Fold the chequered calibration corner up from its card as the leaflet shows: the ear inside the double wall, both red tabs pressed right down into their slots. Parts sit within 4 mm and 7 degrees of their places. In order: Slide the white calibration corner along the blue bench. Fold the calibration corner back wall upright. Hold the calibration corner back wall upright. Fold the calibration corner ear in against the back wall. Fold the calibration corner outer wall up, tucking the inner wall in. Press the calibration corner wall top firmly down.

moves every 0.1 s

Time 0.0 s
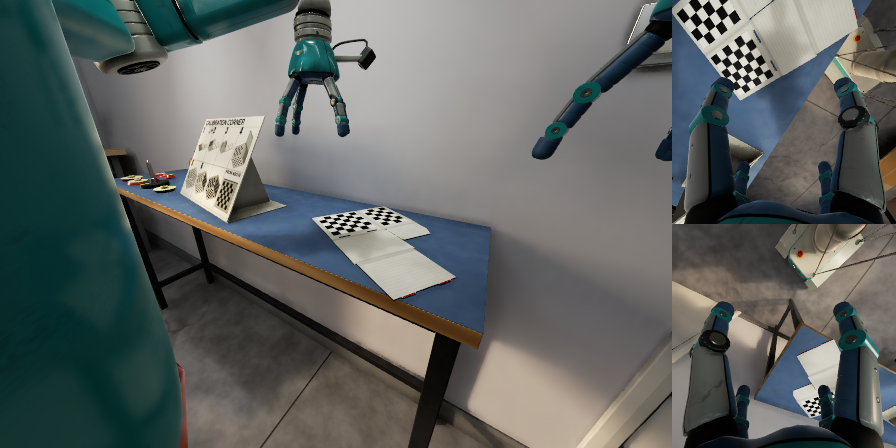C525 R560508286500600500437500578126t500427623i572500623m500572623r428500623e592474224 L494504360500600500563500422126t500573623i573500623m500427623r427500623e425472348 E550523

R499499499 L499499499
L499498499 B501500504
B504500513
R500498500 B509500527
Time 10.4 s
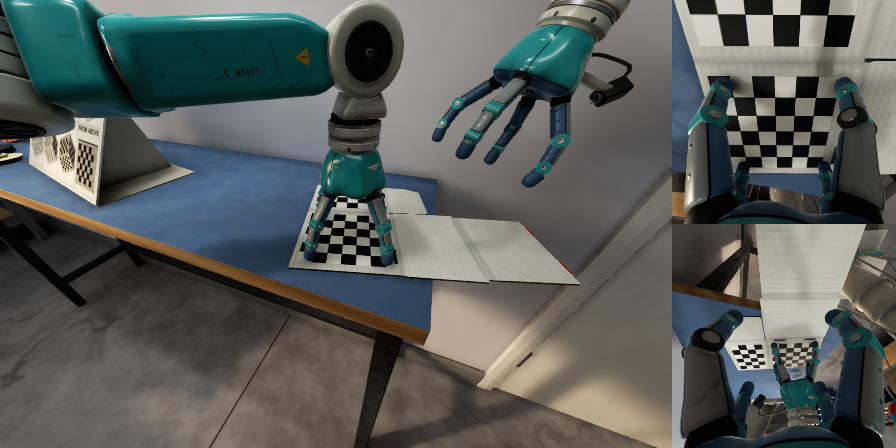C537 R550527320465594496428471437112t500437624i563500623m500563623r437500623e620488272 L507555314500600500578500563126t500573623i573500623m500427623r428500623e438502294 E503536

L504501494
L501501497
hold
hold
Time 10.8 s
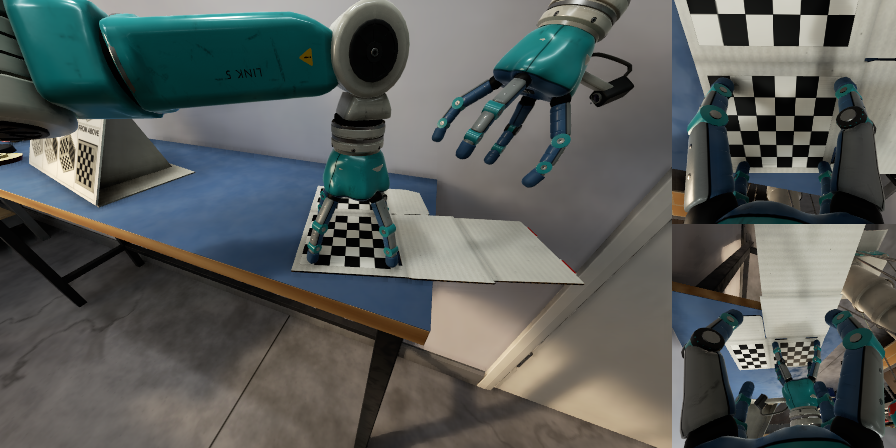C537 R550527320465594496428471437112t500437624i563500623m500563623r437500623e620488272 L508554313500600500576500564126t500573623i572500623m500427623r428500623e438502294 E503536

R496500503 L501493497502500500500t500491500i490500501m500509500r508500500
R491501508 L502485496504501499500t500488500i487500500m500512500r512500500
R487502512 L503484495509503498500t500490499i489500499m500511499r511500499
R485502513 L504488493514505497500t500492499i490500499m500510499r510500499
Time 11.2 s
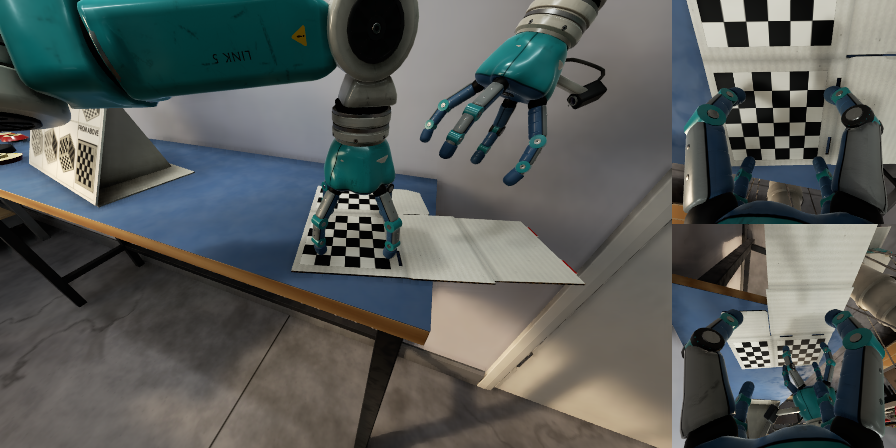C537 R546528324465594496428471437112t500437624i563500623m500563623r437500623e616489274 L510550312502600510578492562107t500561623i559500623m500440623r440500623e437501295 E503536

R483503515 L504491492516506496500t500494500i489500500m500511500r511500500
R480504517 L505492492517507496500t500495500i488500500m500512500r512500500
R478504519 L505492492516507496500t500494500i488500500m500512500r513500500
R477505521 L505493492516506496500t500493500i488500500m500512500r512500500
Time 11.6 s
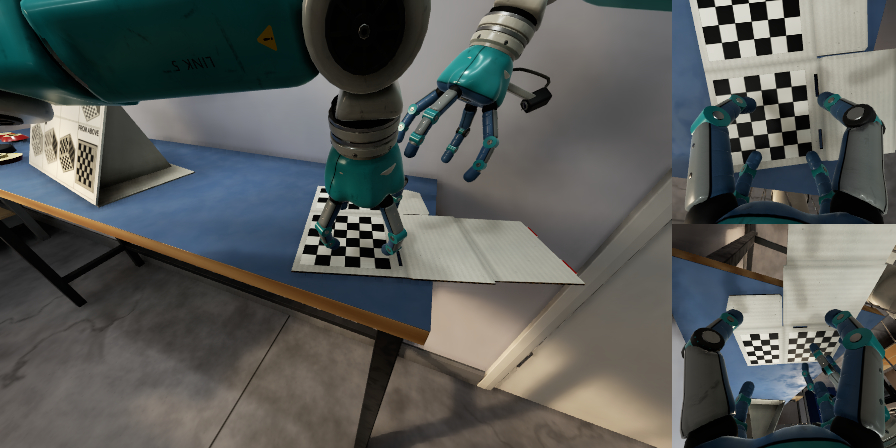C537 R537531332465594496428471437112t500437624i563500623m500563623r437500623e606490280 L512547309511594532583474550086t500553623i545500623m500454623r454500623e434500295 E503536

R477504523501501500500 L505495491516506496500t500492500i488500500m500512500r512500500
R475505524 L505497491516506496500t500491500i488500500m500512500r512500500
R473506524 L504498491516506496500t500491500i490500500m500511500r511500500
R471510523 L504500491517506496500t500490500i495500500m500505500r505500500
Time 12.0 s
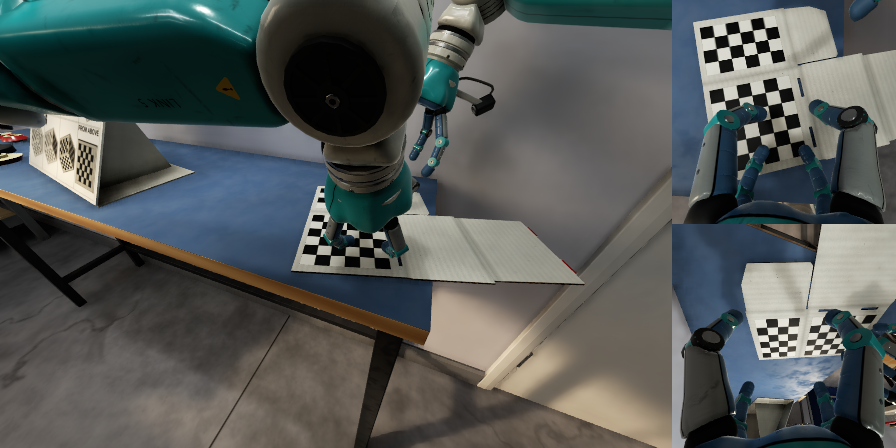C537 R527534342465594497428471437112t500437624i563500623m500563623r437500623e591489286 L514546306520583553584458534061t500542623i532500623m500467623r467500623e433500295 E503536

R471516519500501500500 L505501492517506496500t500488500i496500500m500504500r504500500
R472521514 L505501492516506496500t500496500
R474523509 L505501491515507496500t500488497i481500494m500520494r520500494e503498501
R476522506 L506501491514506496500t500496500i499500500m500501500r501500500e517466511
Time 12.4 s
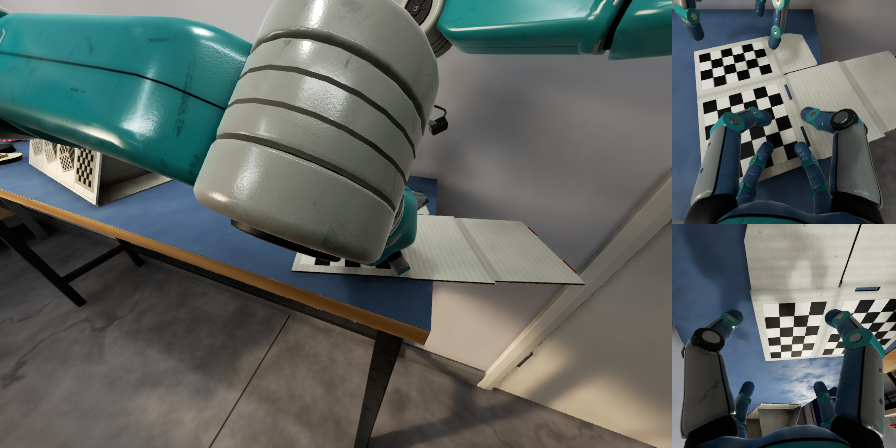C537 R515543348465594496428471438112t500437624i563500623m500563623r437500623e574490289 L516547303531567568583447515039t500530622i523500621m500477621r478500621e433501295 E503536

R484514503 L503500495510504497500t500491498i491500497m500510497r509500497e521458513
R494504501 Lt500501501i508500502m500492502r492500502e512476506
hold
hold
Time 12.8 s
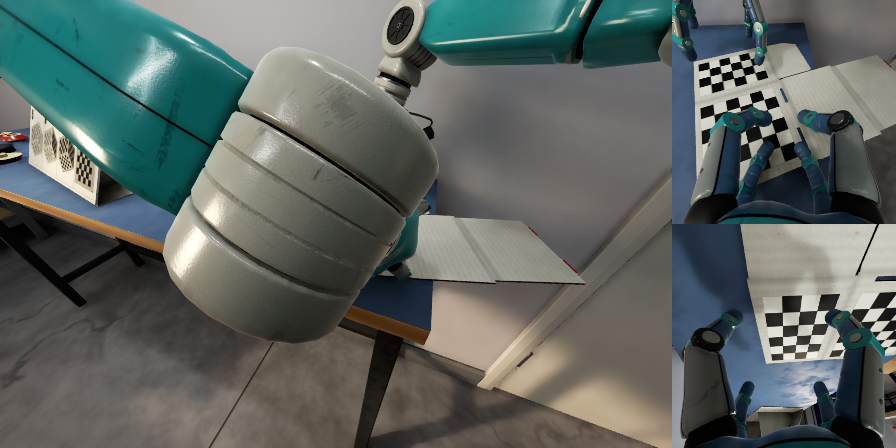C537 R512546349465594497427471438112t500437624i563500623m500563623r437500623e568491289 L517546303534562571583444509041t500529623i526500622m500474622r474500622e439490298 E503536

hold
hold
L500499499
R501499500
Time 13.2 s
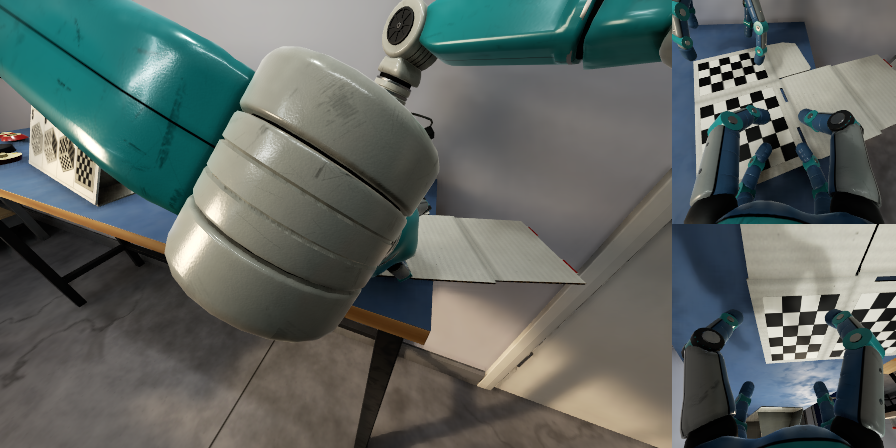C537 R512546349465594497427471438112t500437624i563500623m500563623r437500623e568491289 L517547303533562571583445510046t500530623i529500623m500471623r471500623e439490298 E503536

hold
R501498499
hold
hold
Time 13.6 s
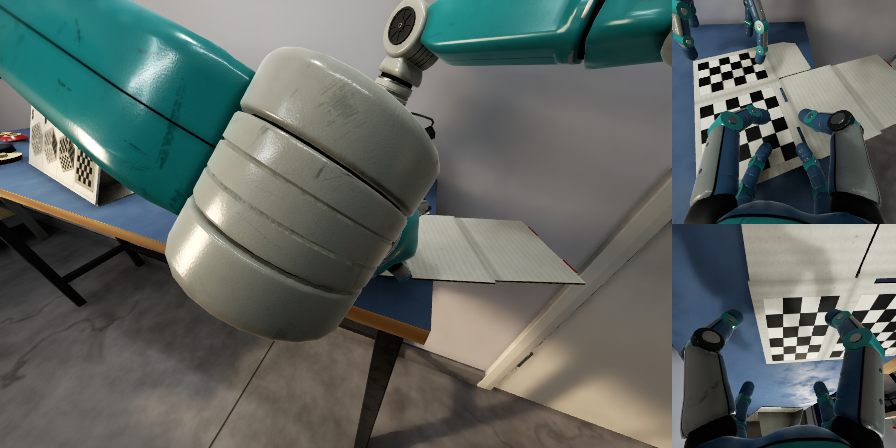C537 R513546349465594497427471438112t500437624i563500623m500563623r437500623e569491289 L517547303533562571583445510046t500530623i529500623m500471623r471500623e439490298 E503536

R499500499 L501503500501500500500e505497500
R499501499 L502508500e510494500
R499502499 L502509500e510494500
R499502499 L501508500e508495500
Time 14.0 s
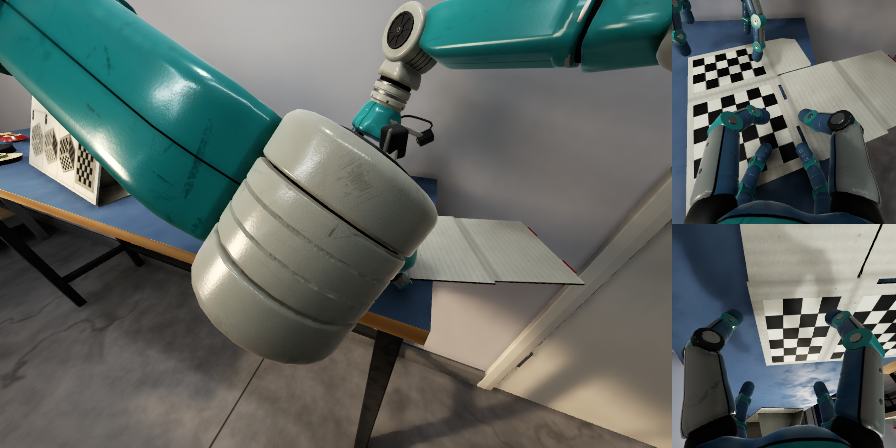C537 R512547349465594497427471438112t500437624i563500623m500563623r437500623e568491289 L517550303533562571583445509045t500530623i529500623m500471623r471500623e442489298 E503536

R499501499 L500506500e506496500
R499501499 L499506499e505498500
Lm500497501r497500501e503500500
L499505500
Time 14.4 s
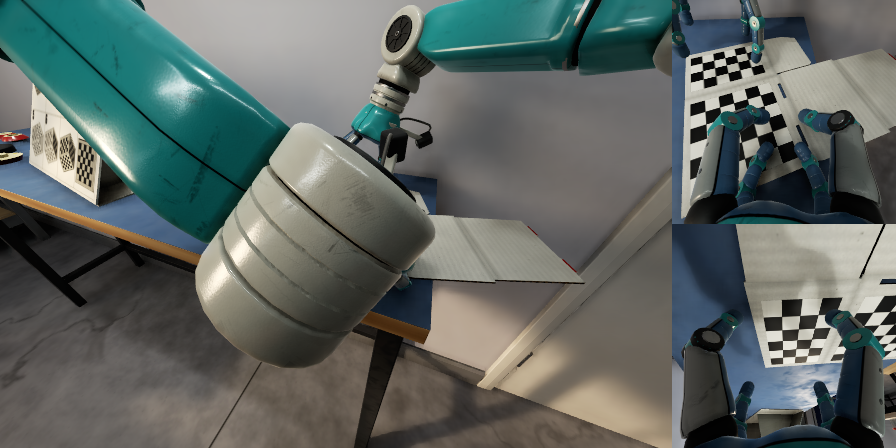C537 R512548349465594497427471438112t500437624i563500623m500563623r437500623e567492289 L518551303534561571582444509043t500530623i529500623m500474622r474500622e444486298 E503536

L499505500m500495502r495500502
Lm500494502r494500502
R500499500 Lm500493502r493500502
R500502499 L499508500e503503499
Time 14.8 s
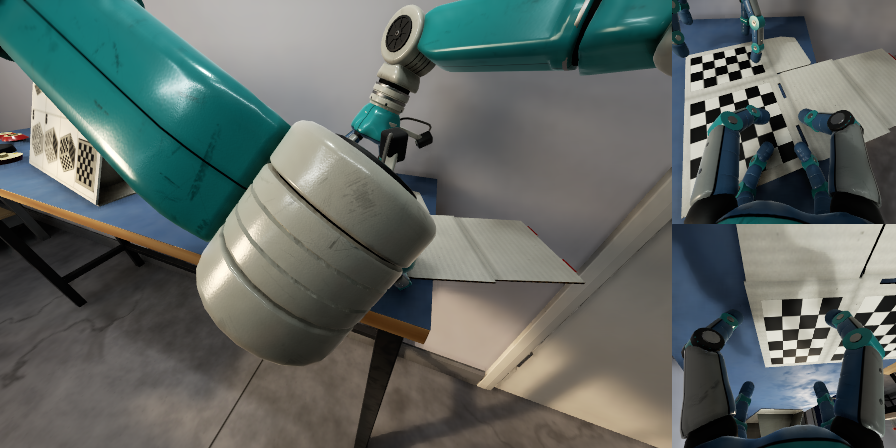C537 R512548349465594497427471438112t500437624i563500623m500563623r437500623e568492289 L518551303534561571582444509043t500530623i529500623m500474622r474500622e444486298 E503536

R500505498 L499510500m500492503r492500503e505502499
R500506496 L499511500m500491503r491500503e504503498
R500504494 Lm500490503r490500503
R499501493 Lm500489503r489500503
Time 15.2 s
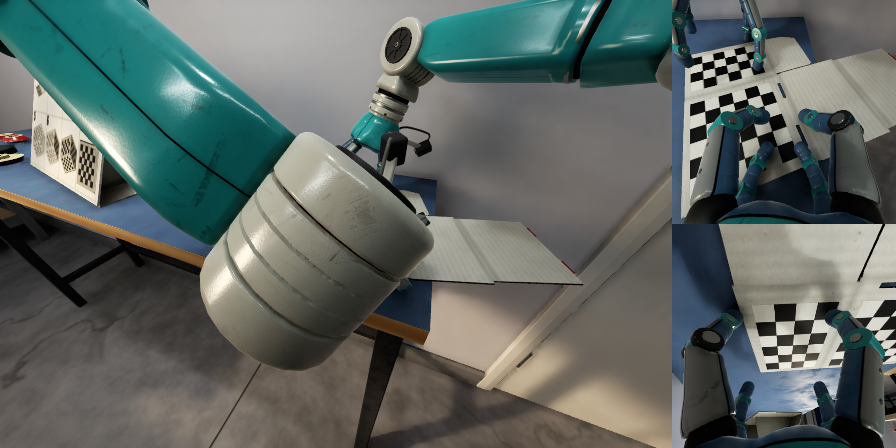C537 R512551347465594497427471438113t500437623i563500623m500563623r437500623e569494289 L518551303534561572582444509042t500530623i529500623m500474622r474500622e445485299 E503536

R499500492 Lm500488503r488500503
R499499491t500501500 Lm500487503r487500503
R500500491
Rt500505501 Lm500486504r486500504
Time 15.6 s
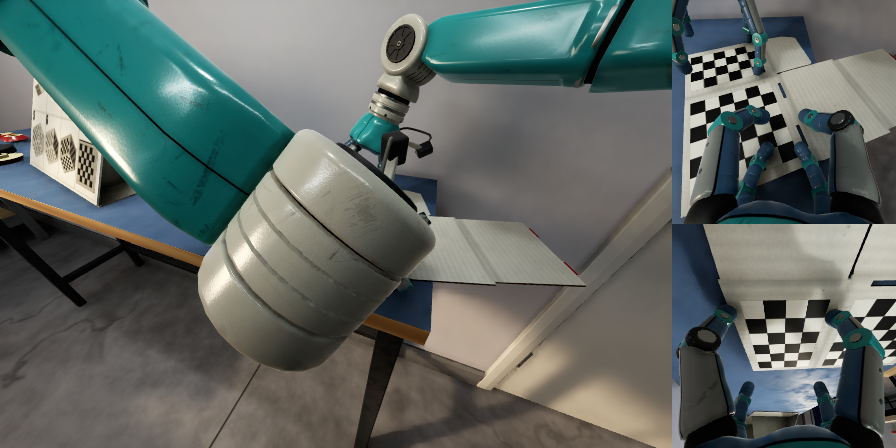C537 R511550345465594498428472436119t500431622i563500623m500563623r437500623e573496288 L518551303534561571582444509042t500530623i529500623m500474622r474500622e445485298 E503536

Rt500508501 Lm500485504r485500504
R500499496498501499500t500510502 Lm500484504r484500504
Rt500512502 Lm500483504
Rt500513502 Lm500482503r483500504
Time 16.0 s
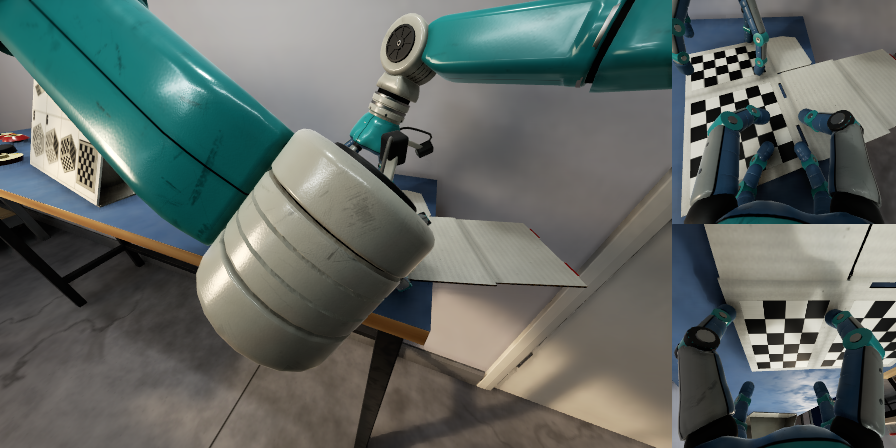C537 R511550344466594498429473435119t500430621i563500623m500563623r437500623e573496288 L518551303534561571582444509042t500530623i529500623m500474622r474500622e445485298 E503536

Rt500514503 Lm500481503r482500504
R501499496498503500500t500515503 Lm500480503r481500504
R502498496t500516503 Lr480500504
R502495495t500517502 Lm500479503
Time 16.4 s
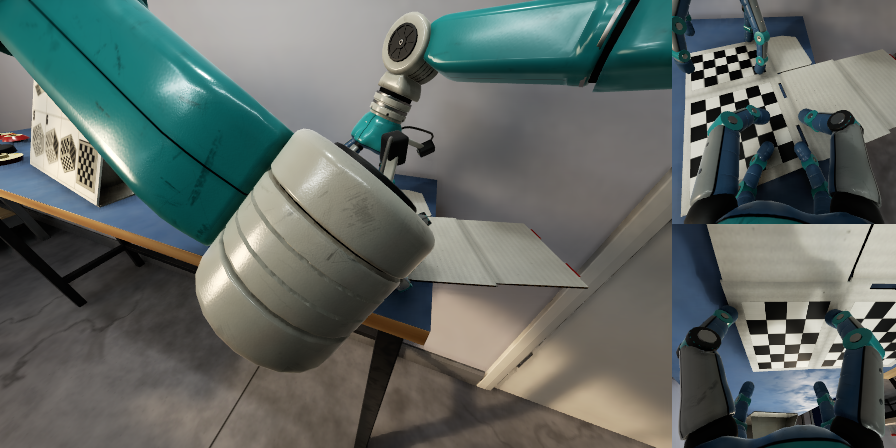C537 R512550344466594499428473436117t500432622i563500623m500563623r437500623e574496288 L518551303534561571582444509042t500530623i529500623m500474622r474500622e445485298 E503536

R501491495t500517502 Lm500478503r479500504
R500488494t500518502 Lm500477503r478500504
R500485493t500518502 Lm500476503r477500504
R500482491t500519502 Lm500475503
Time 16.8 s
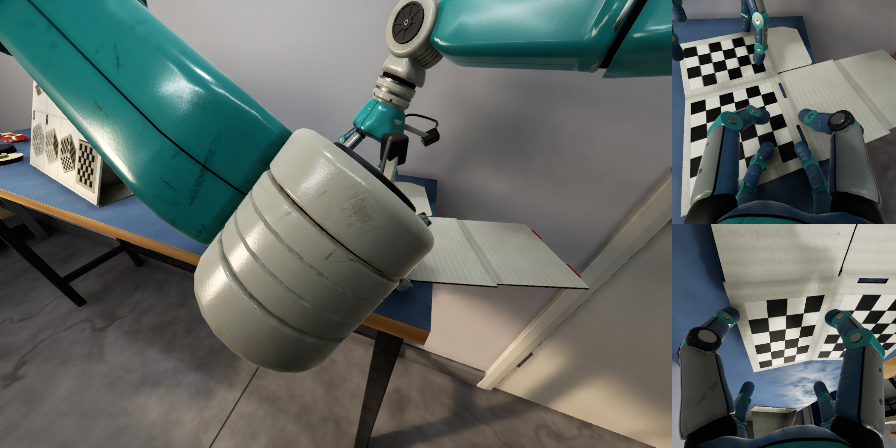C537 R512545344466594499428473436116t500434622i563500623m500563623r437500623e576494288 L518551303535561571582444508042t500530623i529500623m500474622r474500622e445485298 E503536

R500481488t500519502e512492502 Lm500474503r476500503
R500481486t500519502e513492501 Lr475500503
R500483487t500519502 Lm500473503r474500503
R499484495t500519502 Lm500472502
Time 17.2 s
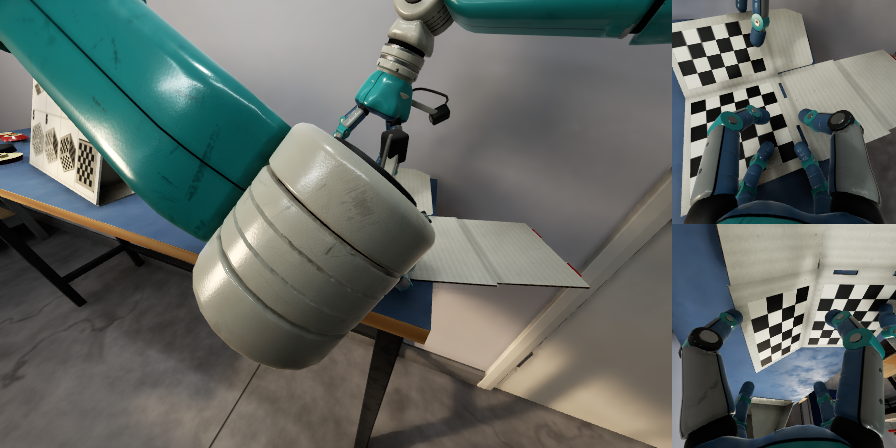C537 R513537341467594500428474436112t500437623i563500623m500563623r437500623e580489289 L518551303534561571582444509042t500530623i529500623m500474622r474500622e445485298 E503536

R499489505 Lm500471502r473500503
R500507514 Lm500470502r472500503
R503524520t500491500 Lm500470502r471500503
R503532517t500485499 Lm500469502
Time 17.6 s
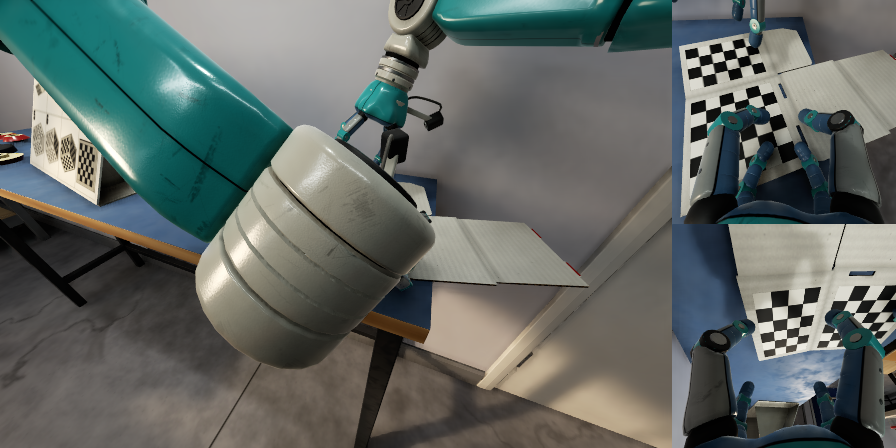C537 R513541347466594497427472438102t500447625i563500623m500563623r437500623e575490290 L518551303534561571582444508043t500530623i529500623m500474622r474500622e445485299 E503536

R502528510t500486499 Lm500468502r470500503
R500518501t500493499 Lm500467502r469500503
R500508494
R500499491 Lm500466501r468500502
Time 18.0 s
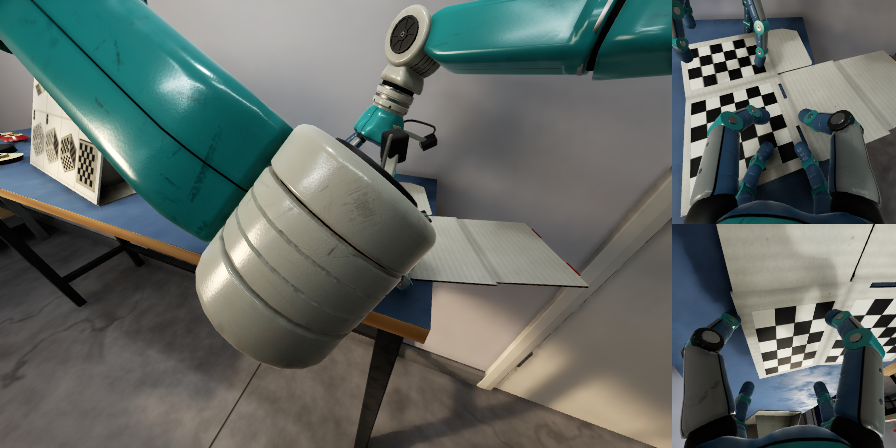C537 R513548346466594498427472438114t500436623i563500623m500563623r437500623e572493289 L518551303534561571582444508043t500530623i529500623m500473622r473500623e445485299 E503536

R501493490 Lm500466501r467500502
R500486489 Lm500465501
R500479488499501500500t500505501 Lm500465501r467500502
R499477484499502499500t500507501 Lm500464501r466500502
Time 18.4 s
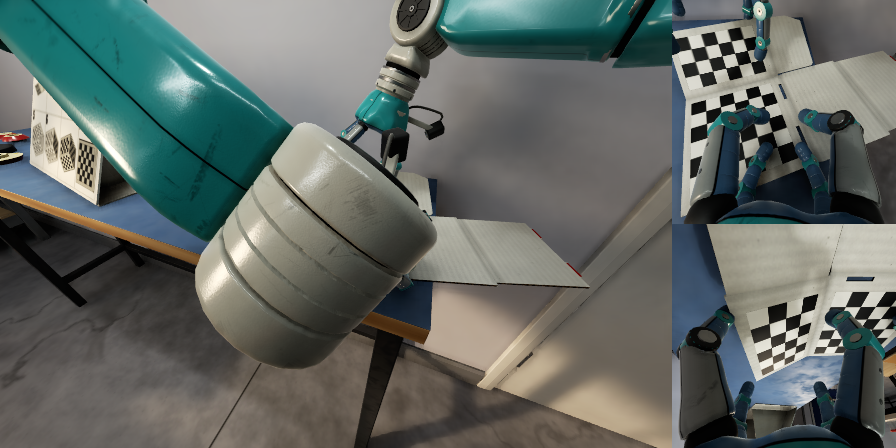C537 R513541342466594499427473437117t500432622i563500623m500563623r437500623e578492289 L518550303534561571582444508044t500530623i529500623m500473622r473500623e445485299 E503536

R498477480500503496500t500509501e515489501
R498479477501504494500e513487501 Lm500464501r466500501
R499482475502505492500t500508502 Lm500463501r465500501
R501490473502505491500
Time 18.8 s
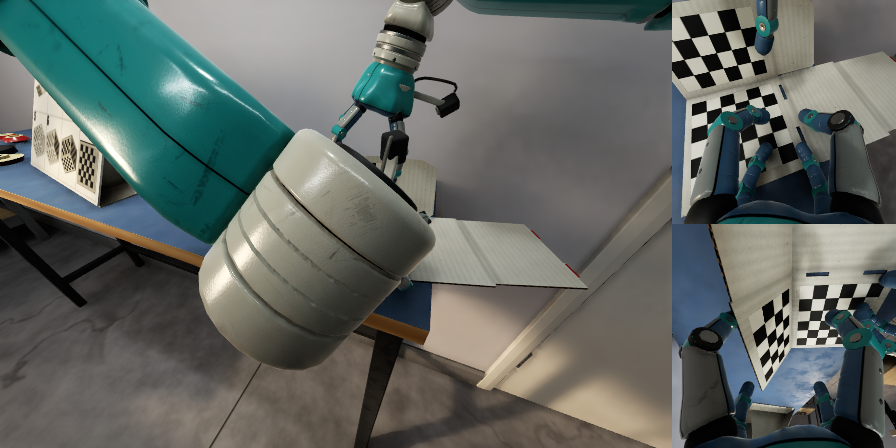C537 R513534333476597503422483440110t500439623i563500623m500563623r437500623e583488289 L518551303534561572582444508045t500530623i529500623m500472623r472500623e445485299 E503536

R504498472503505491500
R508509479503504492500
R512519488502504493500t500501500 Lr465500500
R509528495t500499500
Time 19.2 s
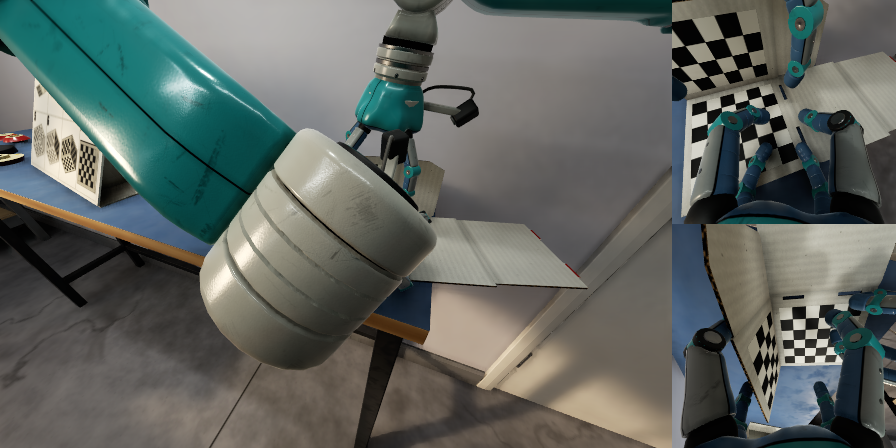C537 R516538325487599508418493444108t500441624i563500623m500563623r437500623e587489288 L518551303534561572582444508045t500530623i529500623m500471623r471500623e445485299 E503536

R503530499500501499500t500498500 Lm500463500r464500500
R500527501t500498500 L498511501
R499522501t500498500 L498509501
R500516501 L498508500
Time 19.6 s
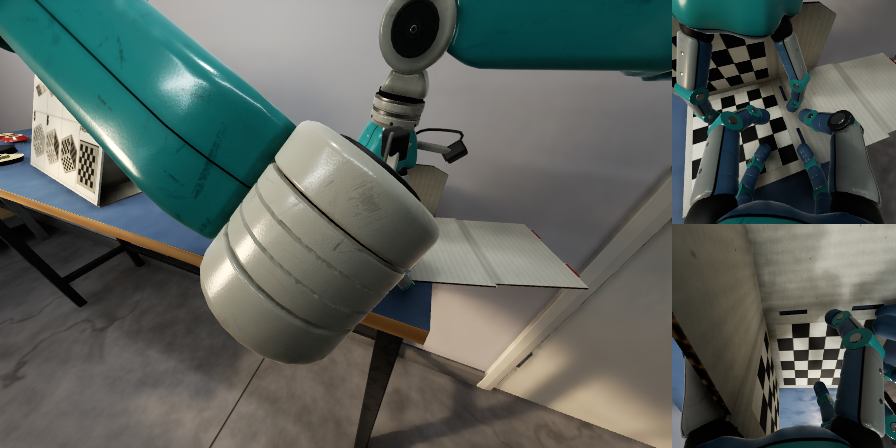C537 R516550325488599508417494444111t500439624i563500623m500563623r437500623e587494287 L518550304534561572582444509049t500530623i529500623m500468624r468500624e445485299 E503536

R500510501t500498499 L497508499
R500506500 L497508499m500468499r469500499
Lm500471499r472500499
Lm500473499r474500499
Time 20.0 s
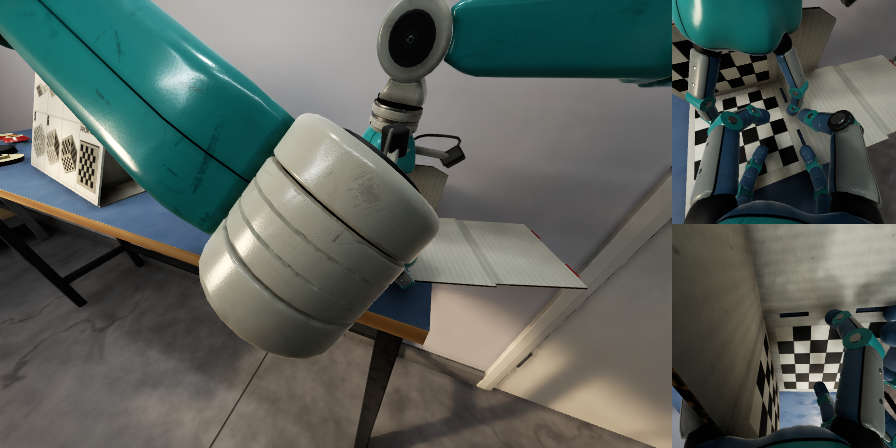C537 R516551325488599509417495444112t500437623i563500623m500563623r437500623e586495287 L518550304534561572582444509052t500530623i529500623m500464624r464500624e444485299 E503536

Lm500475500r476500500
L498508498m500476500r477500500
R501506500 L499498499m500477500r478500500
R501507500 L499487500499501502500m500479500r480500500
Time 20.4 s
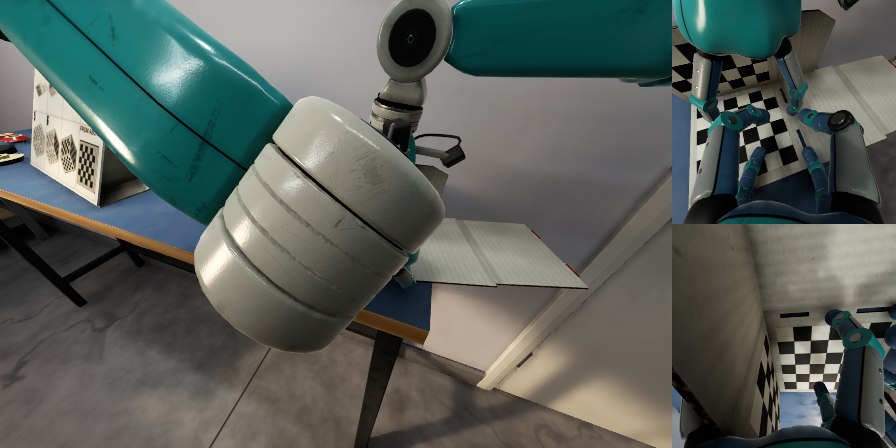C537 R516551325488599509417495444113t500437623i563500623m500563623r437500623e586495286 L518549304534561572582444509057t500530623i529500623m500459625r459500625e444484299 E503536

L493485500497506505500m500485500r486500500
L487488499496511509500m500502500r502500500
L482491497495513511500m500520499r519500499
L482492496495514511500m500523498r522500498
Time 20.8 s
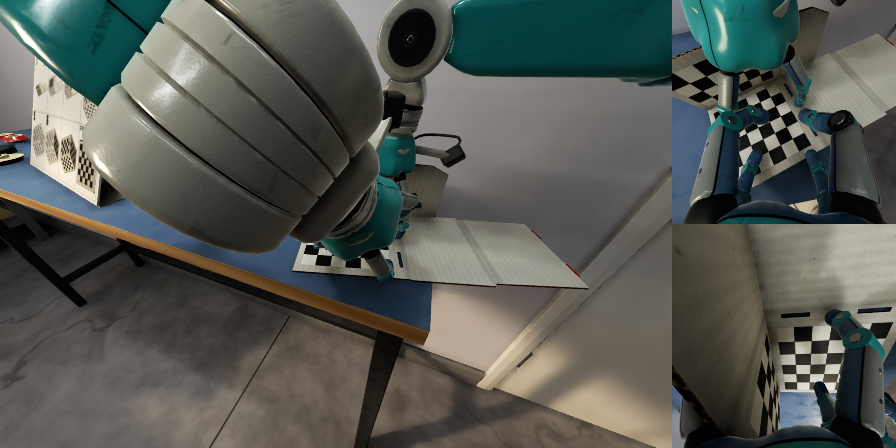C537 R517551325489599509417496444113t500437623i563500623m500563623r437500623e586495286 L513544303535569564589454500064t500530623i529500623m500453625r453500625e438474300 E503536

Rt500500501 L482492498495514511500m500517498r517500498e482468501
L481492500495515511500
L480492502495516509500m500504499
L479492505496517506500
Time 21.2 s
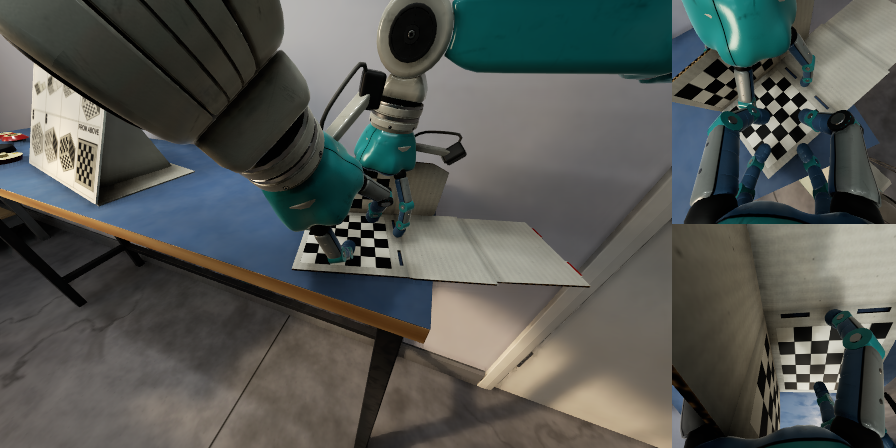C537 R516550325489599509417496444113t500437624i563500623m500563623r437500623e586495287 L504540302537579549593469480047t500530623i529500623m500469623r469500623e429461300 E503536

L477493509497517502500m500501500
L475493513499517499500e459482490
Rt500500499 L474494516500518497500
L476495517500519495500e457492486
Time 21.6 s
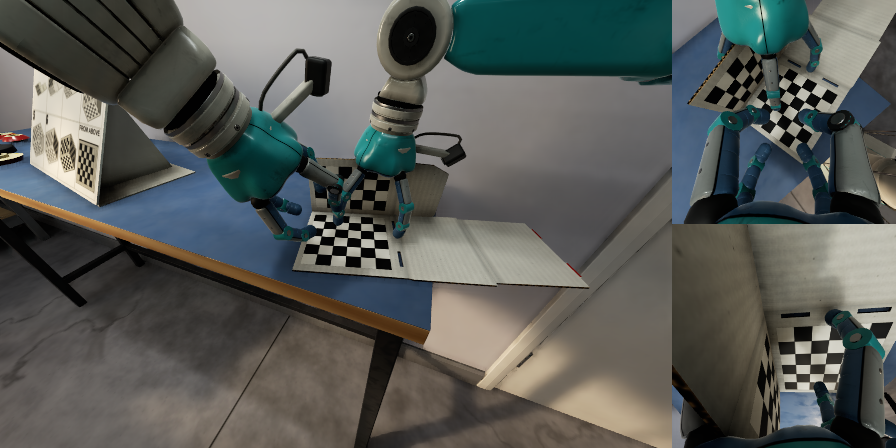C537 R517551325489599509417496444112t500437623i563500623m500563623r437500623e586495286 L494539308550578537584467457047t500530623i529500623m500470623r470500623e412453296 E503536

L477496518499518495500e459498485
L477496518499518495500e468496485
L479496518500518495500e484486488
L481493522501519495500e504473493
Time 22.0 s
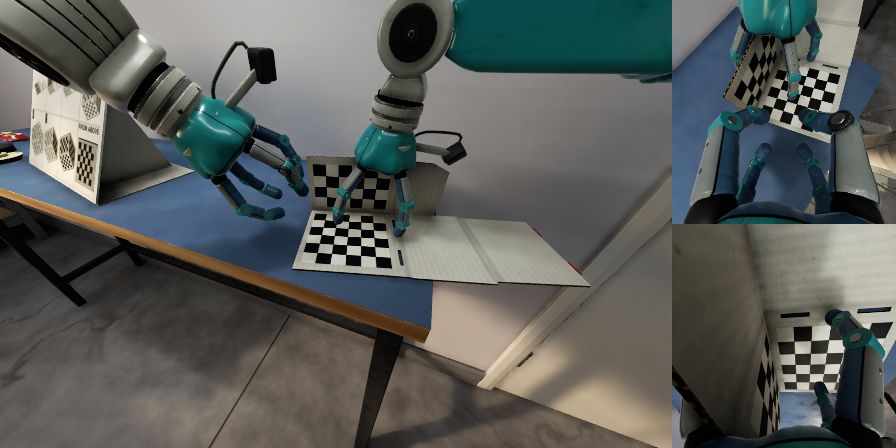C537 R517550325489599509417496444113t500437623i563500623m500563623r437500623e587495287 L486537314562575523569461439047t500530623i529500623m500470623r470500623e399450291 E503536

L488491527501518497500e529465501
L496490532500518499500e546468506
L510489536501517500500
L521493531501515502500
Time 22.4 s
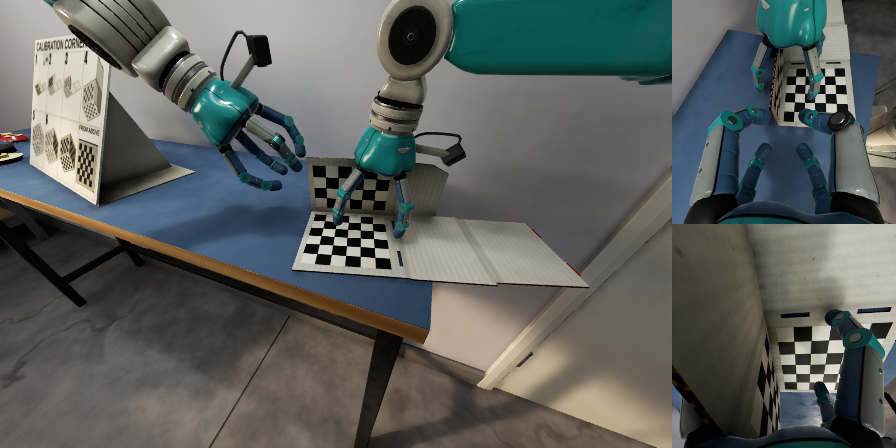C537 R516551325489599509417496444113t500437623i563500623m500563623r437500623e586495286 L485533329568573505548461421047t500530623i529500623m500470623r470500623e415438292 E503536

L529499517501509502500
L531505503500503501500
L520505498
hold
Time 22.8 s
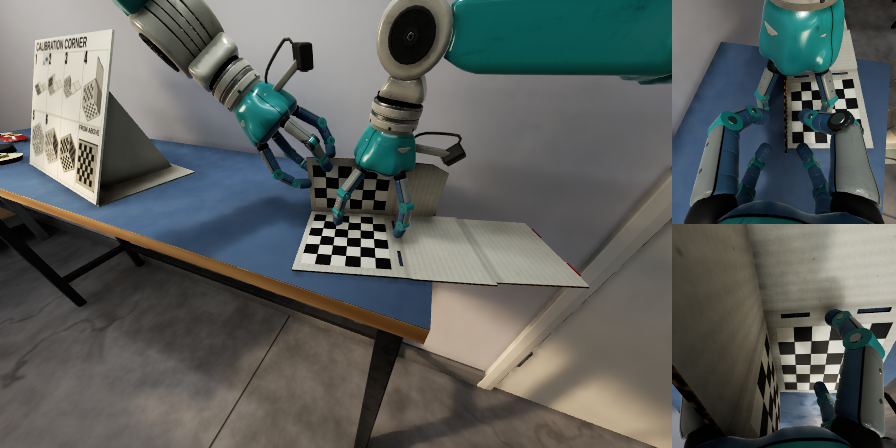C537 R516551325489599509417496444113t500437623i563500623m500563623r437500623e586495286 L495535331567574502544462419047t500530623i529500623m500470623r470500623e428440295 E503536

L501499500
hold
hold
hold
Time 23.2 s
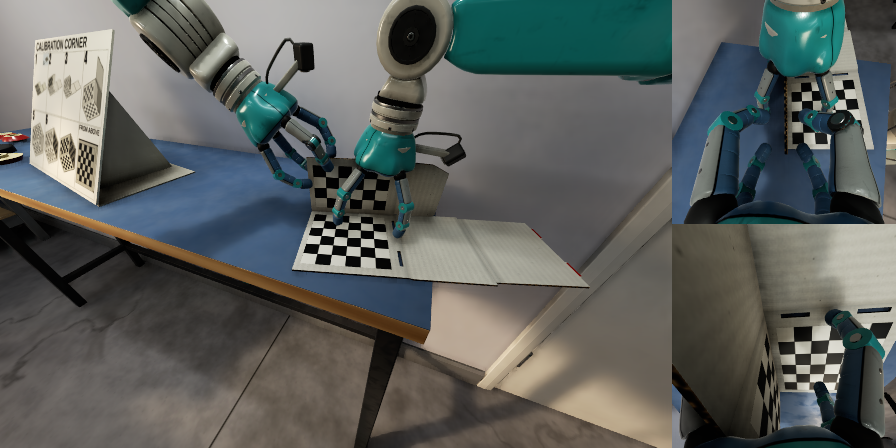C537 R516551325489599509417496444113t500437623i563500623m500563623r437500623e586495286 L495535331567574502544462419047t500530623i529500623m500470623r470500623e428440295 E503536

hold
L500499501
hold
hold
